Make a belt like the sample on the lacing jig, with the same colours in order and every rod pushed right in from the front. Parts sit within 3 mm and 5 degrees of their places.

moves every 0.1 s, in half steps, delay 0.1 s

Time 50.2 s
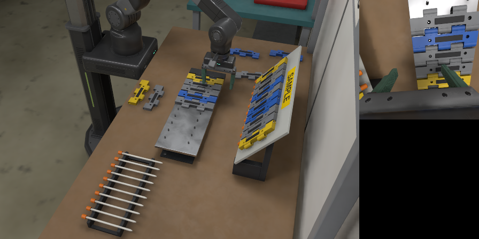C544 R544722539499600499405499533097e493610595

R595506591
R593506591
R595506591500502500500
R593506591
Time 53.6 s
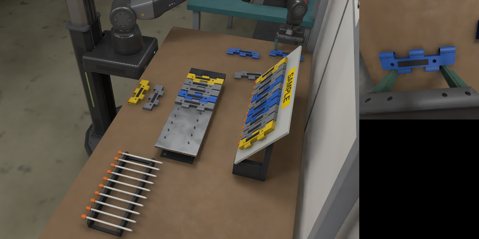C544 R628746618500600500407500535097e541660633

R496498499500500500479
hold
hold
hold
hold
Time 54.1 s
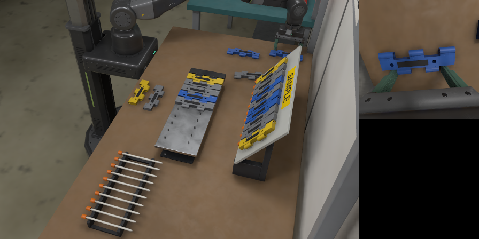C544 R628746618500600500407500535090e541659633

hold
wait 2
R498468499
R498434499
R498398499
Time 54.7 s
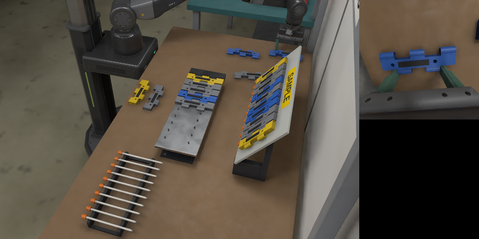C544 R628740618500600500407500535088e540656633

R492382494
R478380479
R461392461500496500500
R438422440500484500500
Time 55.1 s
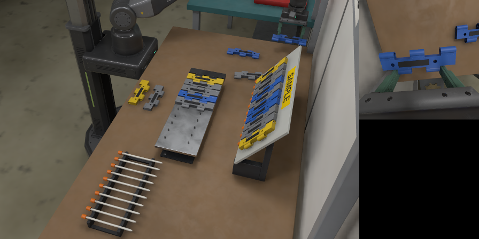C544 R626718615500600500406500535088e534644631

R420452424500470500500
R411480414500454500500
R408496413501440502500
R408504413501428502500
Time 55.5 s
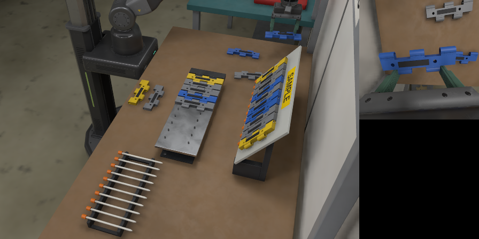C544 R609710599501600500400501509088e521626622

R408506411500418500500
R408504411498414501500
R408504411498414501500
R410506412498416501500
